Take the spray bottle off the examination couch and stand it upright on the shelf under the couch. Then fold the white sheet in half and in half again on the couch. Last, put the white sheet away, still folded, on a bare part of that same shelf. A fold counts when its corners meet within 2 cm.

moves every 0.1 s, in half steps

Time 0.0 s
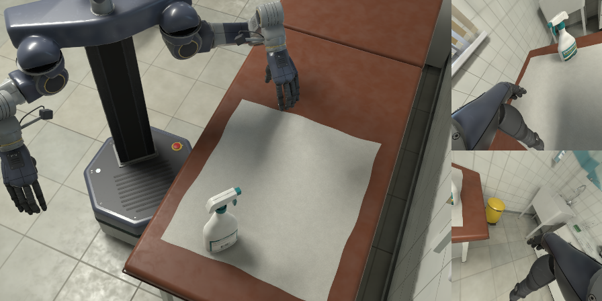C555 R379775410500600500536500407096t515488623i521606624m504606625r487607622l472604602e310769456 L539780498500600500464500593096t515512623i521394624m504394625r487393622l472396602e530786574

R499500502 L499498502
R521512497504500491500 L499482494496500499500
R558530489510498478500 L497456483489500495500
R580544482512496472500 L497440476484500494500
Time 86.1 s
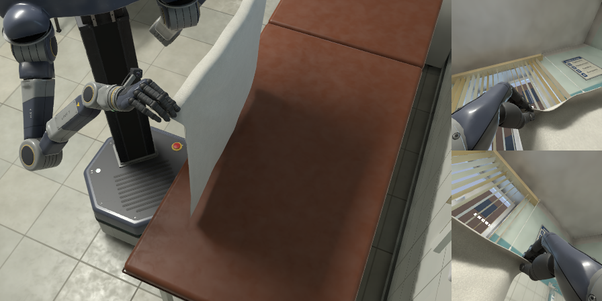C555 R469715429584518448516402490000t515538625i521552626m504550627r488546621l473549610e368788447 L526715558559506419497600505000t517462626i521450625m504452625r488455620l472451610e447794585

R411482539e437498504 L412482542
R408500539498500499500t502522492i499485495m501492496r500499499e427512523 L407500541e475518462
R408506539t503525489i499484493m501491495e422516534 L409506542i498521490e497526462
R414512538t503528487i499482492m501490494r500499499e420520547 L414514541m497509495e510528463
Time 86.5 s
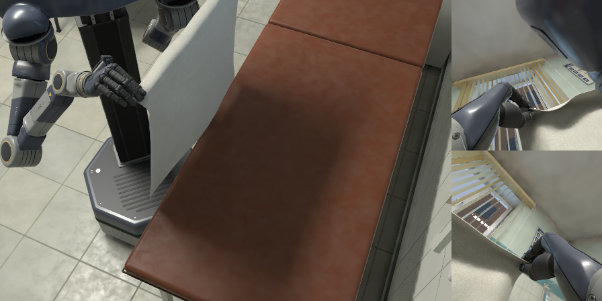C555 R449713438584517448515401491000t515537625i521551626m504549626r488545620l473549610e352790451 L506713566560504420498600503000t518461625i521450626m508452625r489456620l472451610e442797578

R422524537t504532485i498481491m501490494e420528569 L422526537500502500500e516526465
R447538525t505535483i499480491m501489494r500499500 L447540525
R487552505t505536482i498478490r500499500 L486556510e501520460
R525554488 L526558491502502501500e501516462
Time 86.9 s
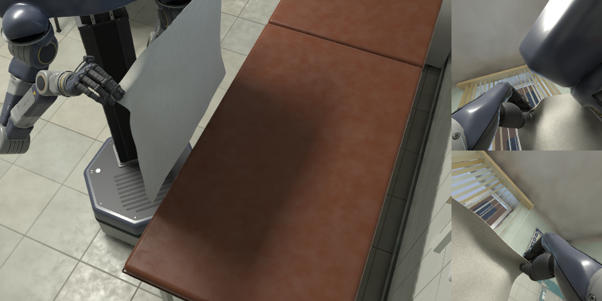C555 R437721443584517448515401491000t515538625i521551626m503548626r488545620l473549610e340798469 L495721572559503419498600503000t518461625i521450626m503452625r489456620l472451610e444802570

R554548476502500501500r500498499 L553550478503500502500
R571540470502500504500t504533484i497481491m503491495r500499500 L568540471505500503500
R572536469t502525490i497485494m502493497 L573536470
R572538469501500503500t501520493i498487495m501494497r500501501 L573538470505500503500
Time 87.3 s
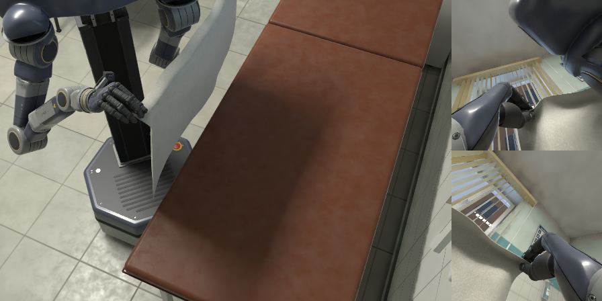C555 R451731437583519448516402490000t515538625i521551626m506548626r488544620l473549610e351804473 L508731565559506419497600505000t518461625i521450626m503452625r489456620l472451610e448806564

R572546469502500504500t502524491i499485494m499492496r500501500 L573546470507500504500
R572556469502500504500t503527489i499483493m501491495 L573556470507500504500
R572564469505500503500t502531486i495482492m500490494r500499499 L572564469508498506500
R572568469504500505500t503534484i495481491m500489494 L572568469508498506500
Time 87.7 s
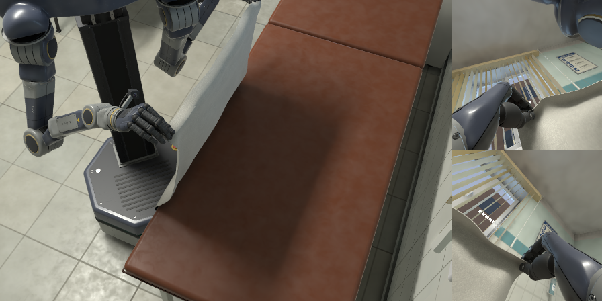C555 R468743430583523449520403488000t514538625i520551626m504548626r488544620l473549610e362806475 L525743558558512419493599510000t518461625i521450626m503452625r489456620l472451610e453808560

R572570469502500504500t505536482i499478490m501489494 L572570472508498506500
R572570469502500504500r501499500 L571568470507500507500
R572568469504500505500 L571568470507500507500
R569566469504502505500 L571568470510498507500
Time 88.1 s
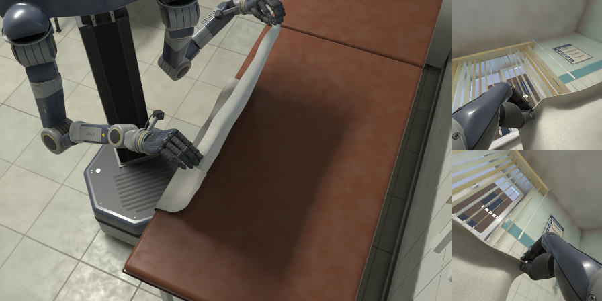C555 R484759422582528450524404486000t515538625i521551626m502547626r488543620l473549610e374808479 L541759551557519420489598515000t518461625i521449626m503452625r489456620l472451610e456809558

R568566471502502504500 L569566472510498507500
R565562472502500504500 L568560474508498506500
R562552472502500504500 L567550473507500504500
R557536473 L561536474
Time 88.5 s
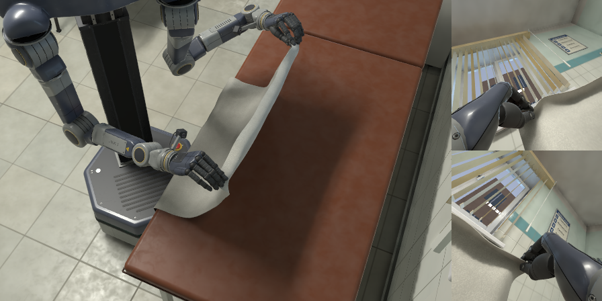C555 R500773415581532450527405484000t515538625i521551626m502547626r489543620l473549610e390807485 L557773544556526421484596521000t518461625i521449626m503452625r489456620l472451610e460808564

R549520478502500501500 L554522476502498501500
R542510480 L549510480t502466483i498520491
R538506480 L549504480t501469486i498518492m501508496r500499500
R537504484t504530486i498481491m503492495 L547504481t500472487i498517492m501507496
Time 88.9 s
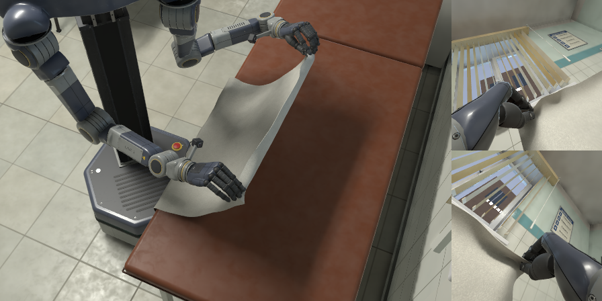C555 R511777411581532451528405483000t515538625i521551626m502547626r489543620l473549610e401802484 L569777538556527422484596522000t518461625i521449626m503452625r489456620l472451610e467806570

R533502486t503526489i498483493m503493496r500501500 L543504483t500475490i499515494m501506497r499498501
R529502486t502518493i499487495m501494497r499502501 L536502486t499478491i498513494m502505497
R528502487 L533502486t498480493i496512495r500499501
R521500490 L527502489
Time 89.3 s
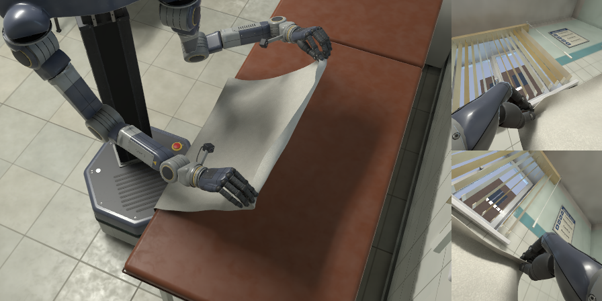C555 R518778407581532450528405483000t515537625i523551626m503549627r488545621l473549610e409797482 L579778534556527422484596522000t518462626i522450626m504451626r488454621l472451610e474804574

Li498512495
R500498500 L500498500
hold
hold
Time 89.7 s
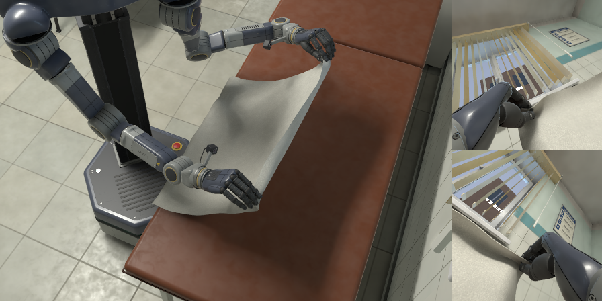C555 R520779407581532450528405483000t515537625i523551626m502549627r488545621l473549610e410796482 L581779534556527422484596522000t518461626i521448626m504451626r488454621l472451610e476803574

L497498501
hold
R494496501 L496496502
hold
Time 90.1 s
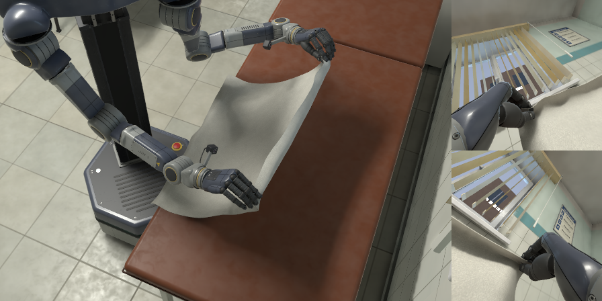C555 R520778407581532450528405483000t515537625i523551626m502549627r488545621l473549610e410796482 L581779534557527422484596522000t518461626i521448626m504451626r488454621l472451610e475803574

hold
hold
hold
hold
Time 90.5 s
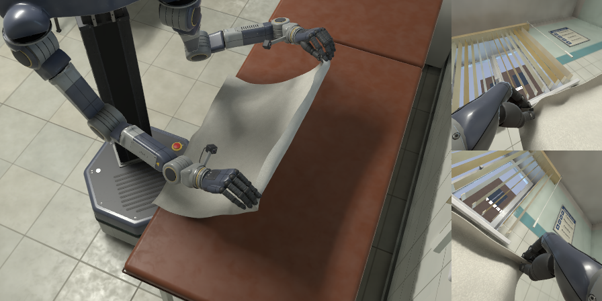C555 R520778407581532450528405483000t515537625i523551626m502549627r488545621l473549610e410796482 L580778534557527422484596522000t518461626i521448626m504451626r488454621l472451610e475803574

hold
hold
hold
hold
R471518521501506503500 L467518521503502499500
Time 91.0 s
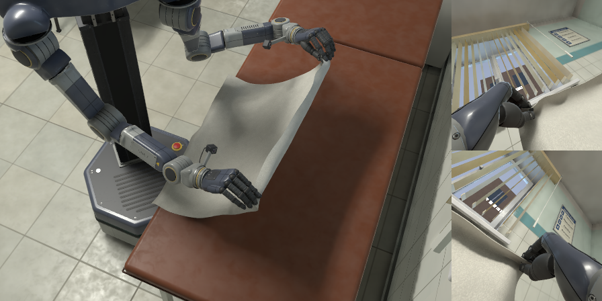C555 R519779407580533450528405483000t515537625i523551626m502549627r488545621l473549610e410796482 L580779534556528422484596522000t518461626i521448626m504451626r488454621l472451610e475803574

R443536541504510505500 L435538538504506501500
R432544548504510505500t502521492i497487495m502493496 L424542548503506502500t499478491i499515494
R433542546502510504500t502525491i497485494m502492496r500499499 L425544546503506502500t499475489i499516493m500507496r500501499
R433550542502510504500t503528489i497483493m502491495 L427550540505506503500t500472488i497518492m501508496
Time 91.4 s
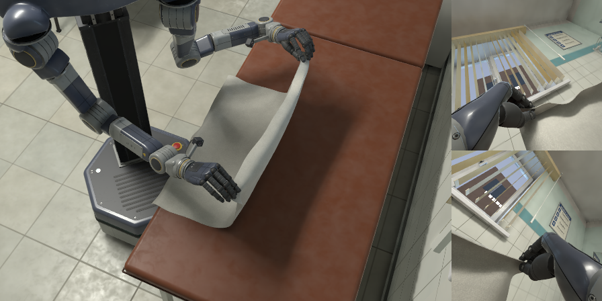C555 R504789417575537445530407478000t516538625i526550626m503549627r487545621l473549610e400805496 L564789544553530421483595525000t520461625i527449626m503450626r488454621l472451610e465806569

R434554537503508502500t503531486i495482492m502490494r501499499 L429554537507506504500t499469486i494518492m501509496
R432556536502506501500t503533484i494481491m502489494r501498499 L429556537507506504500t499465483i491519491m501510494r500502499
R432558536502506501500t505536481i498477489m502489493 L429556537507504504500t501463481i495522490m500511494
R430558535502506501500t505536482 L429556537507504504500i497523489
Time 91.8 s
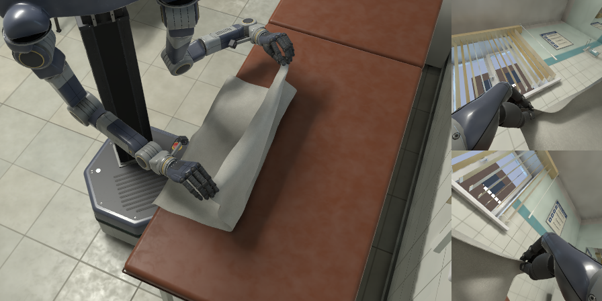C555 R490802425572539442530408475000t515539625i522551626m502548626r488543620l473549610e386810507 L549802552551535421481594530000t518461625i522449626m502452625r488455620l472451610e458808563

R433556535501506503500i497478489m502489494 L430556535507504504500r500501500
R442548529501506503500 L441548530507504504500t502463481m503509495e487502487
R451538522i497477489e426508484 L451538522505504503500
R458534520500504500500 L457534521505504503500r500501500
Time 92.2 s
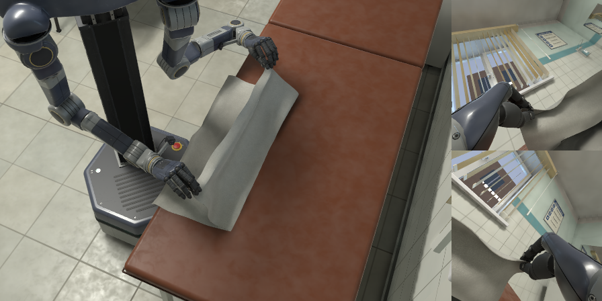C555 R478812432569540440530408474000t515539625i521552626m508549626r488543620l473549610e370812509 L537812558548539422480592534000t518460625i521449626m506452625r488456620l472451610e455809559

R449540521 L447540525505502503500e472490517
R437550525502504501500t504535482e407488437 L435548528507502504500e453480531
R428560528503506502500e423484467 L427554533507500504500e447474539
R428560531e436484491 L427556533507500504500e447468544
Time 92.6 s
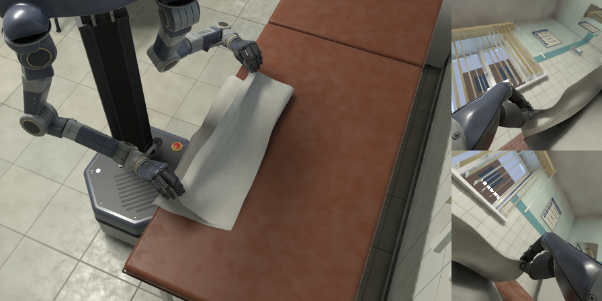C555 R464823437567541438530409472000t516539625i521552626m508549626r488543620l473549610e351810497 L523823564547544423477590538000t518460625i521449626m506452626r488457620l472451610e446805564

R433558532502502501500e446484495 L430554532507500504500e452462550
R438554528502502501500e453484490 L434550530507502504500e460460552
R449544521502502501500e465486488 L446542524505502503500e471464546
R463534516 L462532518503500502500e485478529
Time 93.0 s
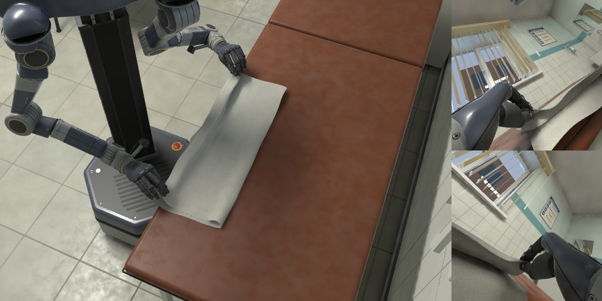C555 R452833443566542438531409471000t516539625i521552626m508549626r488543620l473549610e340806495 L510834570545548425475588541000t518460625i521449626m506451626r488457620l472451610e438797574

R473526511t504534483 L475524512503500502500t501468485i498520491m499509495
R480522508500502500500t502527488i498482492m497491495r500501501 L479520510t500472487i498518492m499508495r500499500
R483520508t501518493i498486495m496493497r500502501 L482522509t499479492i499514495m499506497r500498501
R486524507 L484526506503500502500t499476491i498515494m499509496
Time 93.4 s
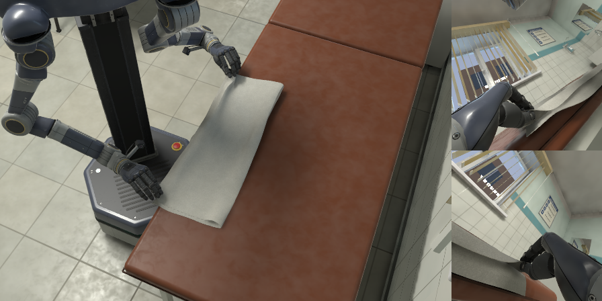C555 R447839445565542437530409471000t515539625i520552626m504549627r488545621l473549610e338805494 L506838572546548425475587542000t519462626i523449626m505445628r488454621l472451610e438796576

R492518504m499493496 L491522503t500472488i497517493m500512494r500501499
L496516502t500467485i496519492m501515493r501503498
Lt502464483i498521491m502516493
Lt504461480i500523489m501516492
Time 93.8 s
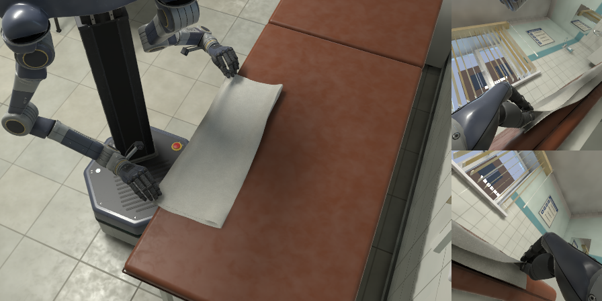C555 R446840445566542437530409471000t514538625i520552626m504549627r488545621l473549610e338805494 L504838573546548425476588542000t516462626i521449626m506446627r488453621l472451610e438796577

hold
hold
hold
R506502499
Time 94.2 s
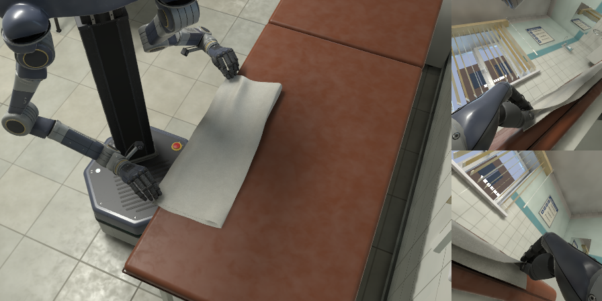C555 R447840445565542437530409471000t514538625i520552626m504549627r488545621l473549610e338805494 L504840573545550426474587543000t516461625i521449626m505451625r488453621l472451610e438796577

Lt502469486i498519492m500509496
Lt501477491i499514494m500506497r500502499
R500500500 Lt501480493i499513495m500505498r500501499
hold
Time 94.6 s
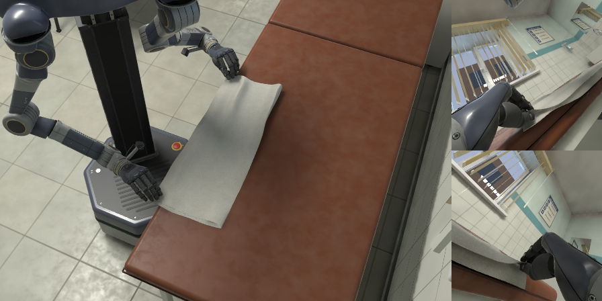C555 R447840445565542437530409471000t514538625i520552626m504549626r488545621l473549610e339806494 L505840573545550426474586543000t517462626i522449626m504450626r487453621l472451610e438796577

L500500500m500506497
hold
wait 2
R494500501 L499500502
R492500502 L498500503
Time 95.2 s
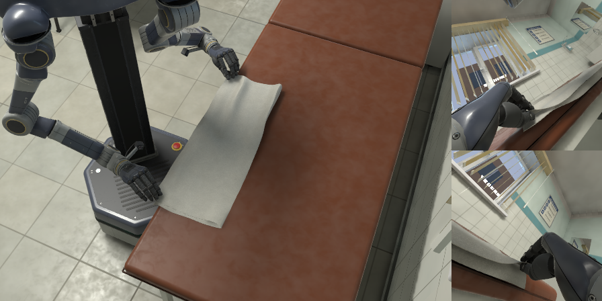C555 R446841446565542437530409471000t514538625i520552626m504549626r488545621l473549610e338805494 L504840573545550426474586543000t517462626i523449626m503450626r487452621l472451610e438796577

hold
R497500501
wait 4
R498500499
R496500499 L502502501
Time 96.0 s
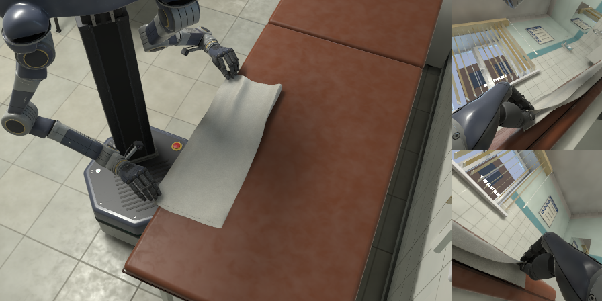C555 R446841446565542437530409471000t514538625i520552626m504549626r488545621l473549610e338805494 L504840573545550426474586543000t517462626i523449626m503450626r487452621l472451610e438796577

hold
L500500500
hold
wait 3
R500490500t502516494i500488496m501495497r499502500l499501500 L500490500t499481493i497510496m501504497r500500499l500499500
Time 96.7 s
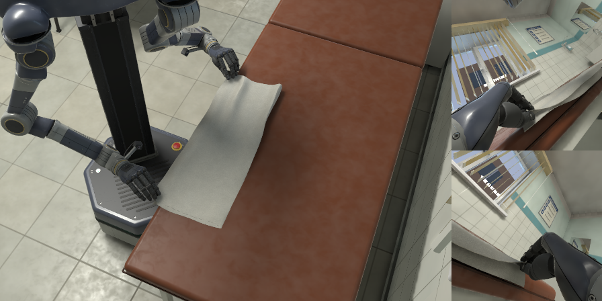C555 R445841446565542437530409471000t514538625i520552626m504549626r488545621l473549610e337805494 L504840573545550426474586543000t517462626i523449626m503450626r487452622l472451610e439796577

R500482500t501506497i501497498m500503498r499508501l500505500 L500482500t499492496i498501499m501497499r500493500l500496500
R498486499t501495499i501509500m500514501r499517501l499514500 L500486500t498504498i499491500m501490499r499484501l500486500
Rt500492500i500513501m500514500r500514501l500516500 Lt498507498i499490499m500487499r500489500l499483501
Rt500491500i500515500m500511499r500508500l500511500 Lt499509499i499485499m500488500r501491500l500489500
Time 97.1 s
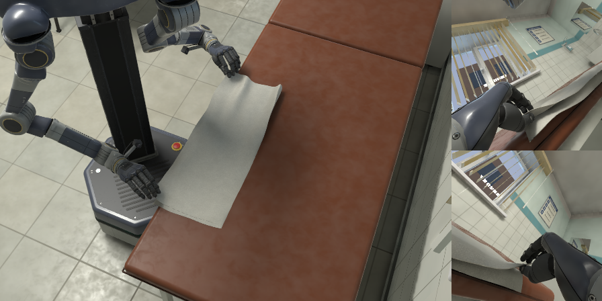C555 R445838446565542437530409471010t515534624i521558626m504561627r487560622l472562610e336804494 L505838573545550426474586543007t515465624i521444625m504441625r487439622l472439610e437796576

R502500501t500494500i500507499m500504498r500505500l501505499 Lt499506500i500491499m500494500l501494499
Rt500498500m500501499 Li500496500l501498499
Ri500499499l500501500
hold
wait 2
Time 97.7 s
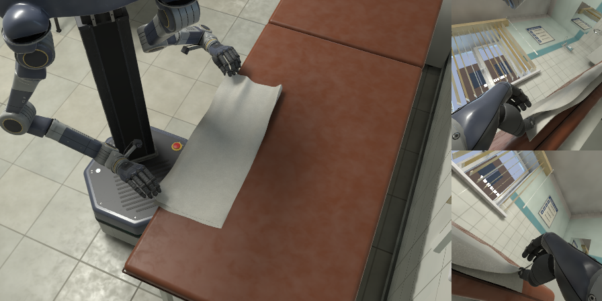C555 R445838446565542437530409471021t515529624i521564625m504565625r487564622l473567609e336804494 L505838573545550426474586543021t515471624i521436625m504435625r488436622l473433609e437796576

hold
Le507508490
Le511516481
R492500504t500494500i500506500m500506500r500507500l500506500 L494500508t500507500i500493500m500493500r500492500l500493500
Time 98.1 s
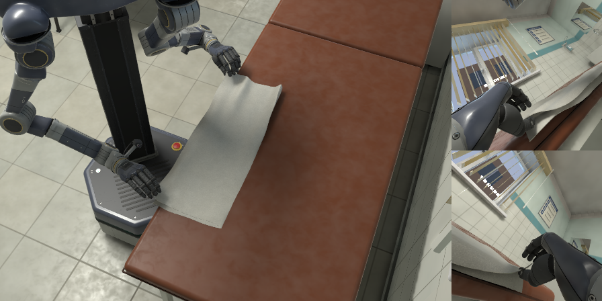C555 R445838446565542437530409471021t515529624i521564625m504565625r487565622l473567609e336804494 L505838573545550426474587543021t515471624i521435625m504435625r488435622l473433609e438798574

R471500521t500486500i500515500m500514500r500514500l500513500 L482498534t500515500i500484500m500485500r500486500l501487500e500474543
R452500535t500478500i500522501m500517501r500521500l499521500 L473490559t501522500i500478500m500479500r500480500l499478500e498440585
R450504534t500475500i500525500m500521501r500525500l500521498 L474478564t501525500i500476500m500476500r500476500l499477497e501428592
R464512524502500501500t501478500i500522500m500526500r500526500l501518495 L484462552t501524500i500476500m500477501r500477501l500480494e497428575
